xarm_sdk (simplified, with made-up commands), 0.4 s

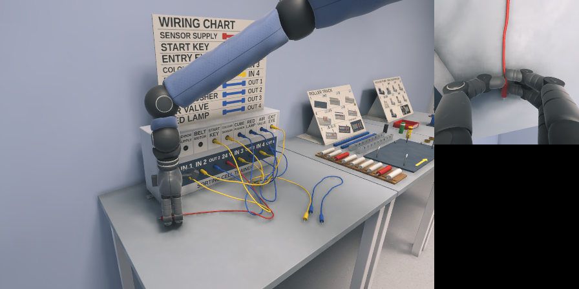R 807 -104 2, 0 -1 -100, -76 65 -1, 1, tips 0 -14 158, 15 6 159, -15 12 159. Base. Camera 294 329 493, 58 -74 -36, -79 -61 -1
arm.set_servo_cartesian([806.9, -104.0, 1.6, -179.6, -0.2, -130.3])
arm.set_gripper_position(4)
arm.move_thumb(0.0, -14.3, 158.1)
arm.move_index(15.2, 6.1, 159.5)
arm.move_middle(-15.2, 11.7, 159.3)
base.move(0.0, 0.0, 0.0)

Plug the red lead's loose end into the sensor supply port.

arm.set_servo_cartesian([806.5, -104.4, 4.9, -179.6, -0.3, -130.3])
arm.set_gripper_position(0)
arm.move_thumb(0.0, -8.9, 155.0)
arm.move_index(15.2, 2.0, 157.5)
arm.move_middle(-15.2, 6.6, 157.3)
